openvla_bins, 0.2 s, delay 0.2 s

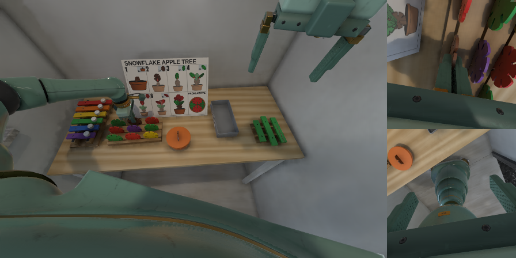R 181 -119 274, 0 54 84, 97 21 -13, 110. L -309 -49 705, 0 54 84, 9 84 -53, 4. Base. Camera 637, 0 -54 -84

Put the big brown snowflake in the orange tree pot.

128 128 128 128 128 128 255 157 125 104 127 129 129 0 128 128 128
